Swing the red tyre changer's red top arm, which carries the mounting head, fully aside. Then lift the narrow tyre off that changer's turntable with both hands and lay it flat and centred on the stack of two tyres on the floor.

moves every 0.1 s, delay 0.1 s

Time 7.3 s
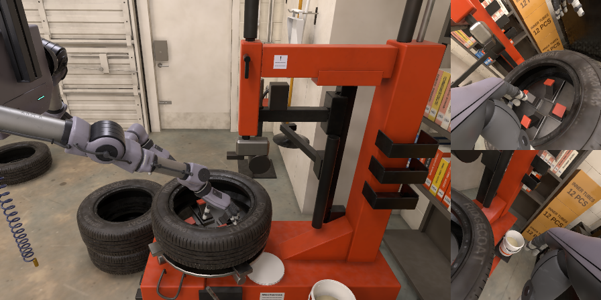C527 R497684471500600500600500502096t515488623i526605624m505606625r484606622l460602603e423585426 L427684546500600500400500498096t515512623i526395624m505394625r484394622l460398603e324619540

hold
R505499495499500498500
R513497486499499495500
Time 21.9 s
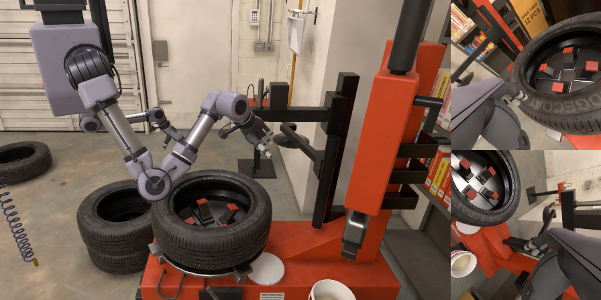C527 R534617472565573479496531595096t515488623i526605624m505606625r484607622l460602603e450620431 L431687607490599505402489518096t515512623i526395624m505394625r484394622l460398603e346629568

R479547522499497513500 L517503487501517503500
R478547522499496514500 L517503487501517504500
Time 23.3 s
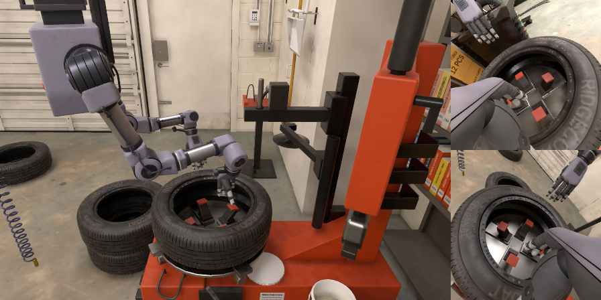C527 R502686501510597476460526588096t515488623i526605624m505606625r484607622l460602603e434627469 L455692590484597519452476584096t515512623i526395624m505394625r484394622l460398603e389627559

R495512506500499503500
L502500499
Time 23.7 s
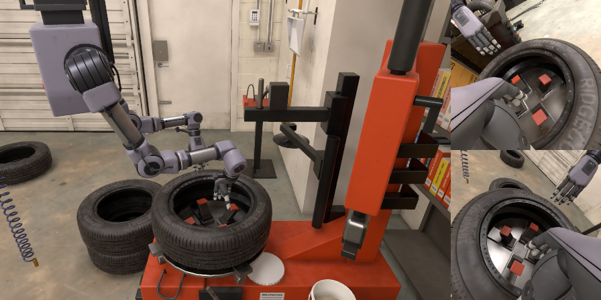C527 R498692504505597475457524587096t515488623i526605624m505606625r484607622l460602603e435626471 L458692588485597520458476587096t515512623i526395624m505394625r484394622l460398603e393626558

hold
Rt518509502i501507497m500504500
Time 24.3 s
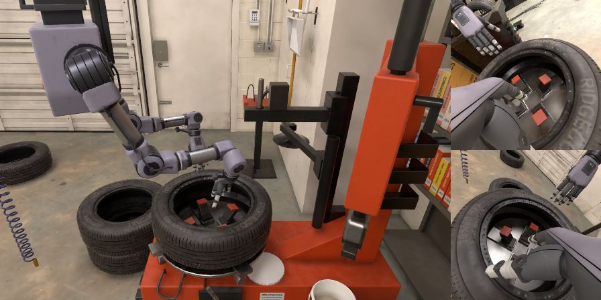C527 R498692504505597476457524587077t574538613i529629611m505631619r483618617l460604602e435626471 L458692588485597520458476588096t515512623i526395624m505394625r484394622l460398603e393626558

Rt477550471m500514488
Rt485518491i500503497m500506494r499507494
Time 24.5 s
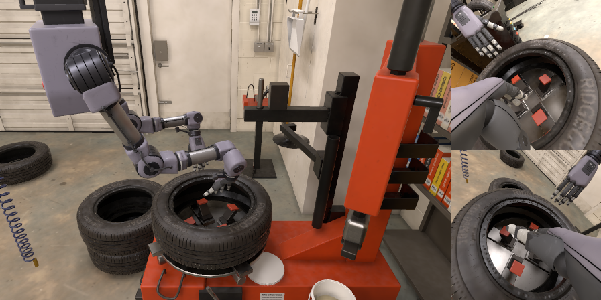C527 R498692504505597476457524587037t571591580i530639602m505648607r481639604l457616593e435626471 L458692588485597520458476587096t515512623i526395624m505394625r484394622l460398603e393626558

Rt494504499i499494504m500497502r500499501l499504495
Rt501498501i497472513m500480512r501488510l500499500
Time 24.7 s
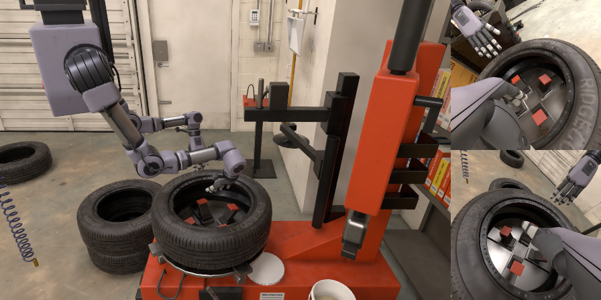C527 R498692504505597476457524587029t561601576i530640601m505650604r480642600l457619590e435626471 L458692588485597520458476587096t515512623i526395624m505394625r484394622l460398603e393626558

Rt501498502i495452508m500455514r503466514l503486508
Rt502497503i496452497m500445504r505449507l507465508
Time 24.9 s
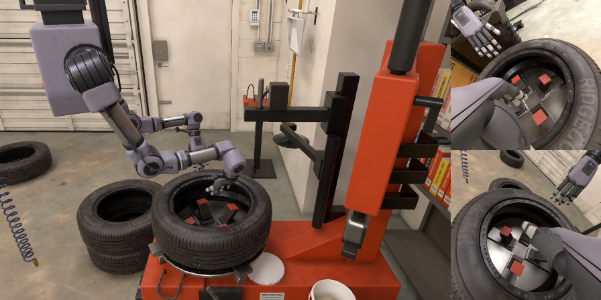C527 R498692504505597476457524587013t560600577i528620612m505637614r481634607l457617592e435626471 L458692588485597520458476587096t515512623i526395624m505394625r484394622l460398603e393626558

Rt504496503m500459496r504453496l509457499
Rr502474493l506470494
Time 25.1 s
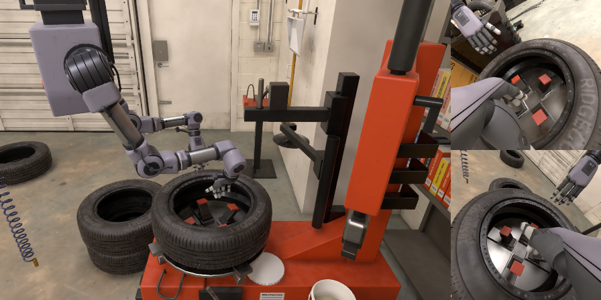C527 R498692504505597476457524587000t562598579i525586609m505597617r485596614l462591600e435626471 L458692588485597520458476587096t515512623i526395624m505394625r484394622l460398603e393626558

Ri500497498m500493496
Rr500496497l501495497
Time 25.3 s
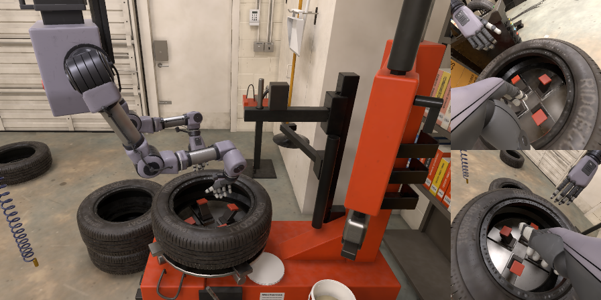C527 R498692504505597476457524587000t564596580i524581606m505586613r486581608l466572594e435626471 L458692588485597520458476587096t515512623i526395624m505394625r484394622l460398603e393626558

hold
Lt517491502i501493497m500497500
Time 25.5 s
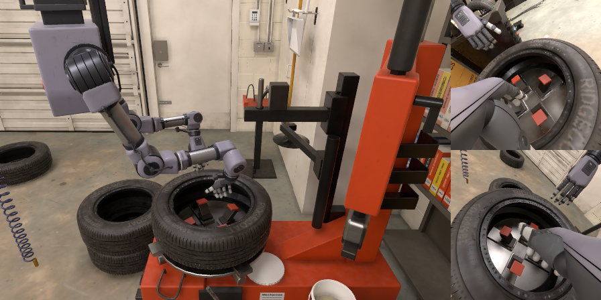C527 R498692504505597476457524587000t565596580i524581605m505584611r486579606l467570592e435626471 L458692588485597520458476587096t515512623i526395624m505394625r484394622l460398603e393626558

Rl500499499 Lt548461497i502480490m500484497r499492498l500498499
Lt559431479i503471482m500471491r498479491l499493496
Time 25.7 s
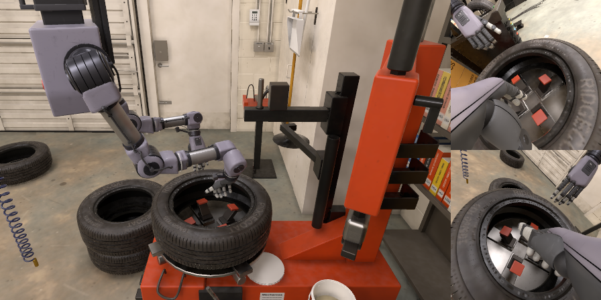C527 R498692504505597476457524587000t565596580i524581605m505584611r486578605l467569592e435626471 L458692588485597520458476587096t526507625i526391623m505392625r484393622l460398603e393626558

Lt536413459i504470476m500463482r497474486l497486489
Lt497422456m500471481r497474481l497485487
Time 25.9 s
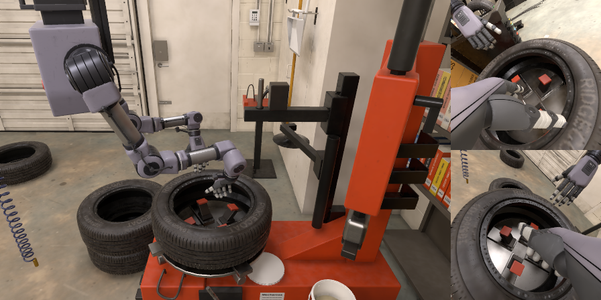C527 R498692504505597476457524587000t565596580i524581605m505584611r486578605l467568591e435626471 L458692588485597520458476587076t574462613i529371611m505370620r482379616l459394601e393626558

Lm500486489l497486486
Li500498498m500494494r499494495l498493493
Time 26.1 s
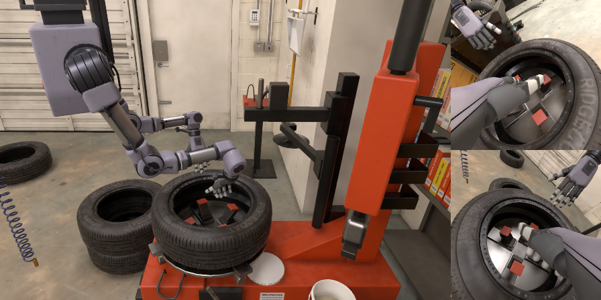C527 R498692504505597476457524587000t565596580i524581605m505584611r486578605l467568591e435626471 L458692588485597520458476587040t572410581i530359599m505351606r481362604l457385593e393626558

Lt491494497i499508507m500501501r500500501l499497497
Lt498500500i497530515m500519512r501511508l500499498
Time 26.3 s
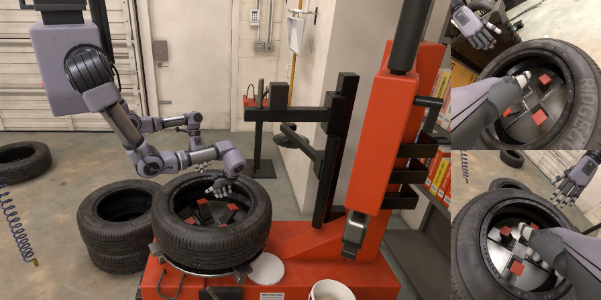C527 R498692504505597476457524587000t565596580i524581605m505584611r486578605l467568591e435626471 L458692588485597520458476587031t561400576i530358598m505348604r480359601l456381589e393626558

Lt502503503i495548510m500546515r503533513l504516509
Lt505505503i496545500m500555504r505551506l508537510
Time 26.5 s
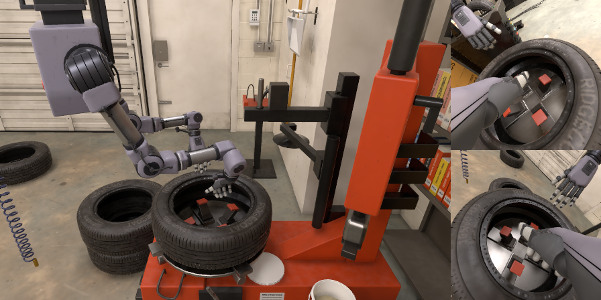C527 R498692504505597476457524587000t565596580i524581605m505584611r486578605l467568591e435626471 L458692588485597520458476587014t560399576i528379611m505361614r481367608l457381590e393626558

Lt504504503i497531492m500542494r504546496l509545501
Li499514494m500521493r502526493l506530494
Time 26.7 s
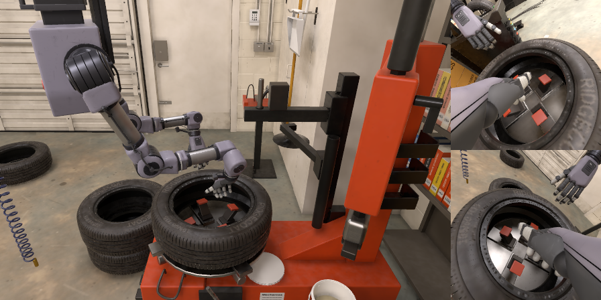C527 R498692504505597476457524587000t565596580i524581605m505584611r486578605l467568591e435626471 L458692588485597520458476587000t563402578i525411609m505402616r485404613l463409600e393626558

Lm500509497
Lr500504498l501504497
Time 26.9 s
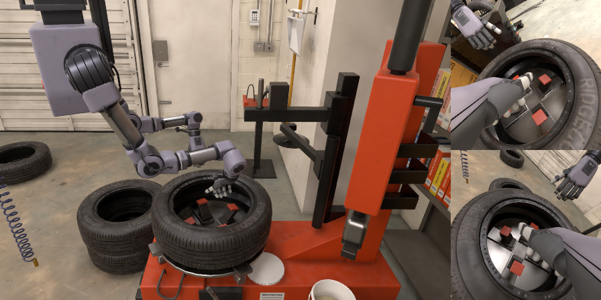C527 R498692504505597476457524587000t565596580i524581605m505584611r486578605l467568591e435626471 L458692588485597520458476587000t564404579i524419605m505414612r486419608l466428594e393626558

R500501500 Ll501503497
R500505500e501505500 L500505500e500505500
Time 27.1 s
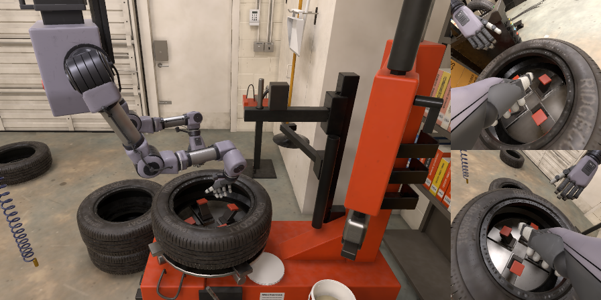C527 R498692504505597476457524587000t565596580i524581605m505584611r486578605l467568591e435626471 L458692588485597520458476587000t564404579i524420605m505416611r486421607l467430593e393626558

R500513500e501513500 L500513500l500501499e500513500
R500521500e501520500 L499521500e501520500
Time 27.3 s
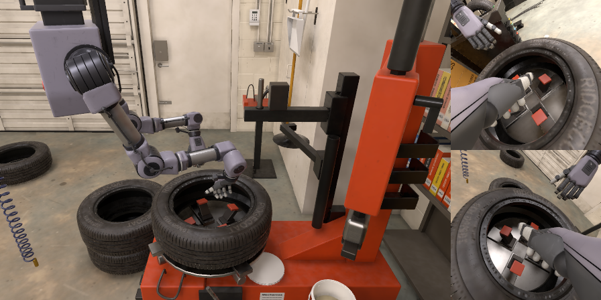C527 R498694504505597476457524587000t565596580i524581605m505584611r486578605l467568591e435626471 L458694588485597520458476587000t564404579i524420605m505416611r486422606l467432591e393626558

R500526500e501521500 L499525500e501522500
R500525500e501521500 L500525500e501521500
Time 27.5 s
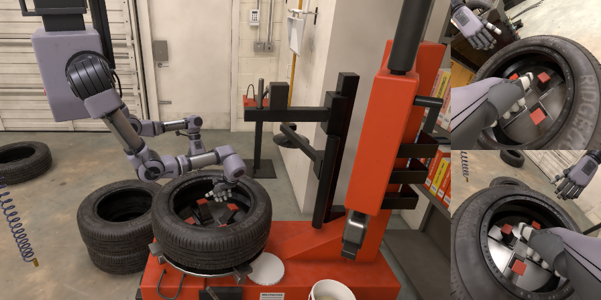C527 R498699504505597476457524587000t565596580i524581605m505584611r486578605l467568591e435630471 L458699588485597520458475588000t564404579i524420605m505416611r486422606l467432591e393630558

R500523500e501521500 L501523500e501521500
R500522500e500522500 L500522500e501521500
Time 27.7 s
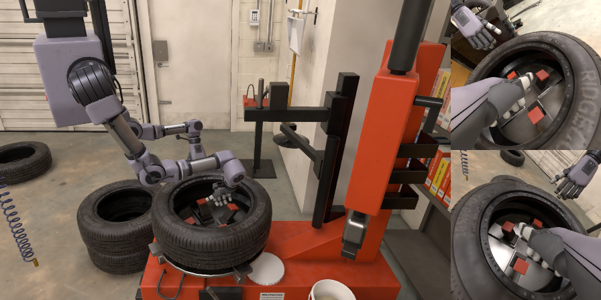C527 R498704504505597476457524587000t565596580i524581605m505584611r486578605l467568591e436635471 L458704588485597520458475587000t564404579i524420605m505416611r486422606l467432591e393635558

R500518500e500522500 L500518500e500522499
R500510500e499518500 L500510500e499518499
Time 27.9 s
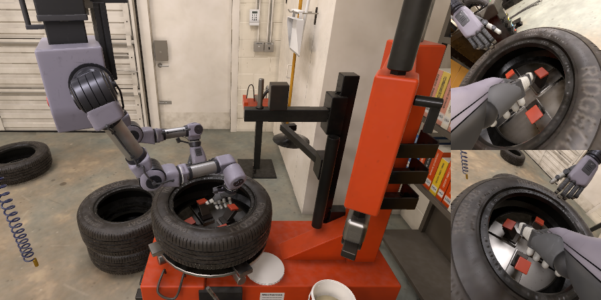C527 R498708504505597476457524587000t565596580i524581605m505584611r486578605l467568591e436639471 L458708588485597520458475588000t564404579i524420605m505416611r486422606l467432591e393639558

hold
L500500500
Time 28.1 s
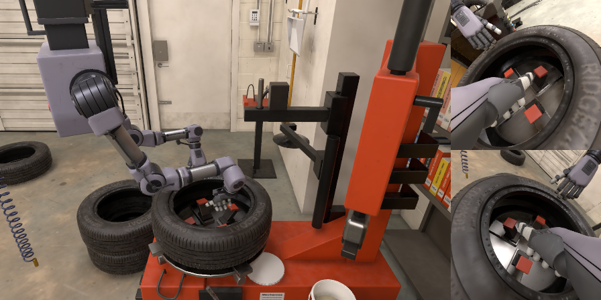C527 R498710504505597476457524587000t565596580i524581605m505584611r486578605l467568591e435643471 L458710588485597520458476587000t564404579i524420605m505416611r486422606l467432591e393643558

R500500500
hold
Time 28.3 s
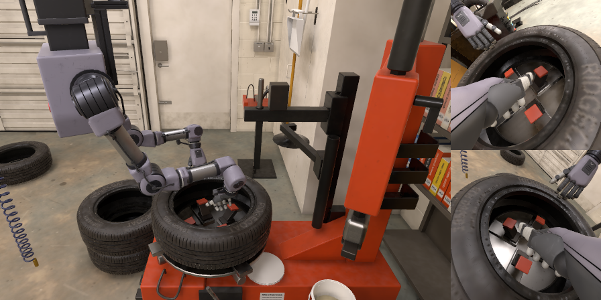C527 R498710504505597476457524587000t565596580i524581605m505584611r486578605l467568591e435644471 L458710588485597520458476587000t564404579i524420605m505416611r486422606l467432591e393644558

L500501500
R501509501499500501500 L500509501501500501500
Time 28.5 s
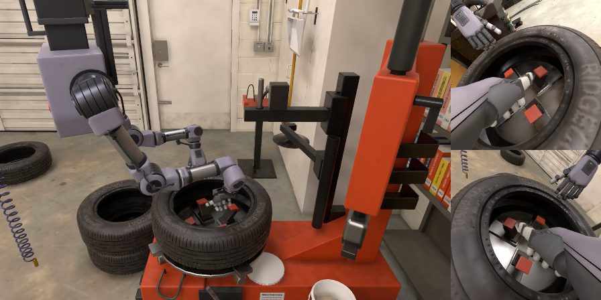C527 R498710504505597476457524587000t565596580i524581605m505584611r486578605l467568591e435643471 L458710588485597520458476588000t564404579i524420605m505416611r486422606l467432591e393644558

R501521502497499501500 L501521503501501503500
R502532503496499501500 L502532504501501504500
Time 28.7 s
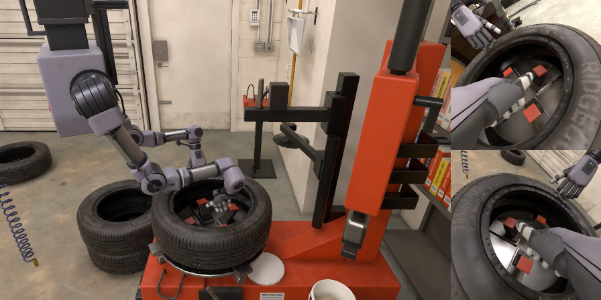C527 R498712504504597475457525587000t565596580i524581605m505584611r486578605l467568591e436643472 L457712588484597521459474587000t564404579i524420605m505416611r486422606l467432591e393643558

R503540505495499501500 L503540506502500505500
R504540504495499500500 L502540506503500505500
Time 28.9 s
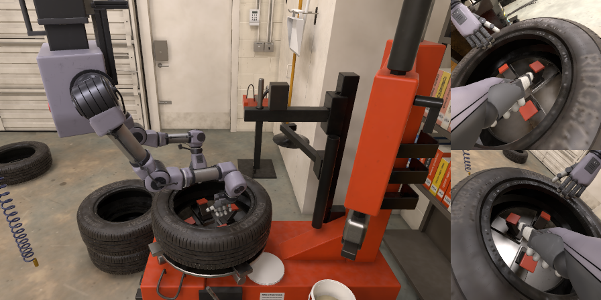C527 R499719505504596471456527586000t565596580i524581605m505584611r486578605l467568591e439642474 L458719590481596521460473587000t564404579i524420605m505416611r486422606l467432591e397642560

R505535501494499499500 L501535507504501504500
R506522494493499498500 L497522511506501504500
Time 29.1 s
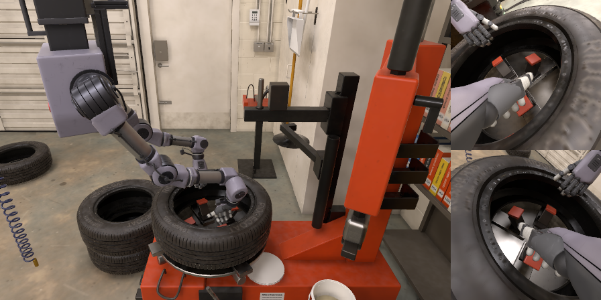C527 R500728505504594467456531584000t565596580i524581605m505584611r486578605l467568591e445638477 L458728591477594523461469587000t564404579i524420605m505416611r486422606l467432591e403638563

R507511487492498497500i500498499m500498499r500498499l500498499 L493512516508501505500i500502499m500502499r500502499l500502499
R508503483492498496500i499489494m500487494r501488494l502491495 L492503518508501504500i499511494m500512494r501512493l502509495
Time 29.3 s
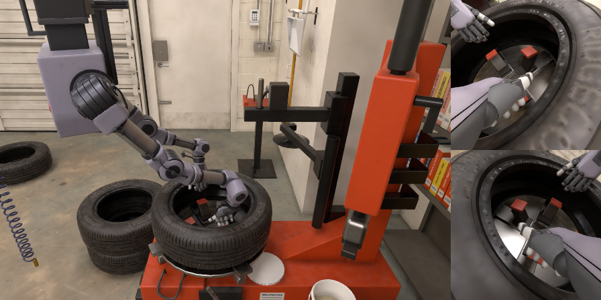C527 R501732504506592462456536582000t565596580i524580605m505584611r486578605l467568591e450634480 L457732594474592528463464586000t564404579i524420605m505416611r486422606l467432591e408634566

R508499482492499496500i499487493m500485492r501486492l502490493 L491499519508502504500i499513493m500514492r501513492l500501500
R506499488494500497500i499488492m500486492r501487492l500499500 L491498520507500503500i499512492m500513491r501512491
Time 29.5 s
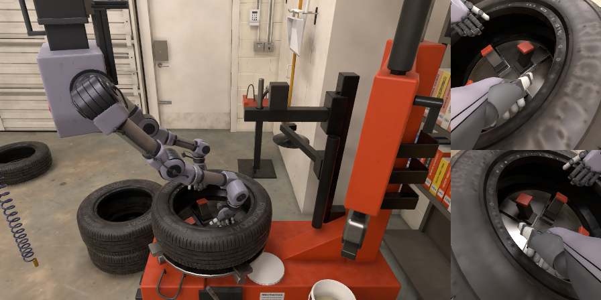C527 R503732501509590458455542579000t565596580i524574601m505576607r487570602l467567589e451633480 L457732595472590533466459585000t564404579i524427601m505424607r487430602l467431589e410633566

R507498489i500501501m500489490r501490490l500499502 L492499518i500501500m500511490r501508494
Rm500490489r500501501 Lm500510490r500500501
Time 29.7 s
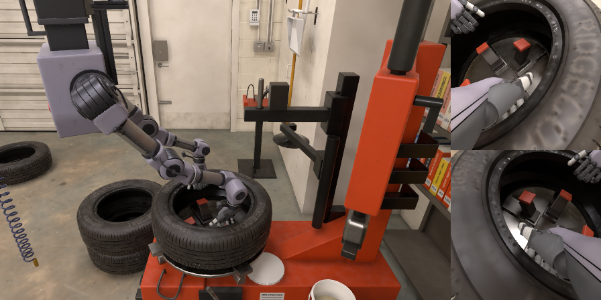C527 R503732500511588454454545577000t565596580i523572600m505568602r487565598l467567587e451634481 L456732597471588537468455583000t564404579i524428599m505432602r487434598l466427590e410634565

Ri500497498m500498498r500498498l501497499 Li500503498m500504496r500502498l501505497
Ri500496498m500497498r500497498 Li500503498m500502498r500503498l501505496
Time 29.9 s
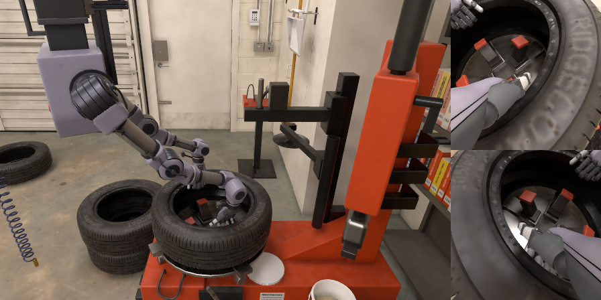C527 R503732500512588454454546576000t565596580i524573602m505566600r487566599l467568587e450634481 L454732598469588537467453582000t561402578i523429600m505434598r487435598l467430591e410634566

R506492492t499500500i500496497m500497497 L501491507i500504497m500503497l501505496
R505483494i500495497m500496497r500496497l501496498 L501483506i500505497r500504497
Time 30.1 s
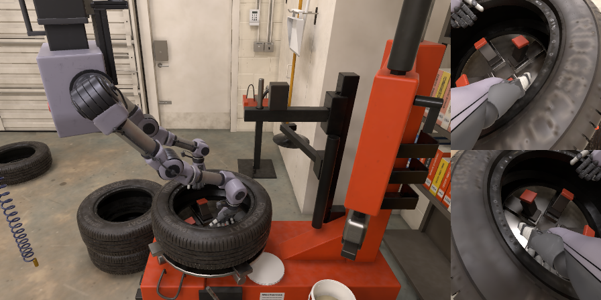C527 R503732500512588454454546576000t565596580i523572600m505567600r487566598l467568586e450634481 L454732598468587537467453582000t561402578i523429599m505434598r487436597l467431590e410633566

R505472493m500495496l501495498 L502471504m500504496
R509461495t497502499i500494496m500495496l501495498 L505460505
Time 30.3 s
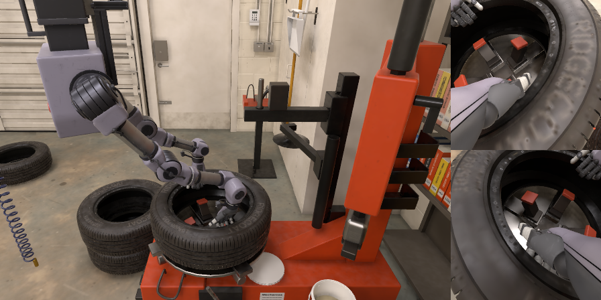C527 R501730498510587452454547575000t564596580i524574602m505568602r487567599l467569587e448635481 L452731597466586537468452582000t561402579i523429600m505433599r487436597l467430590e409635565

R516448498t496502499i499494496r500495496 L510449506
R518439498t496502499 L512441507
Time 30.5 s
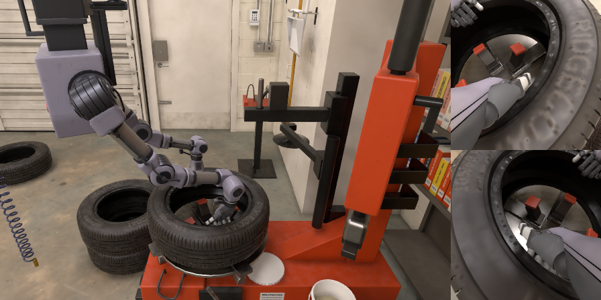C527 R499725496510587451454548575000t562597579i524574602m505569602r487568600l467570587e444638479 L451724596465586537469452582000t561402578i523429600m505433599r487436597l467430590e405638562

R513439496t496501499 L509440506
R508445494t496501499 L504446504
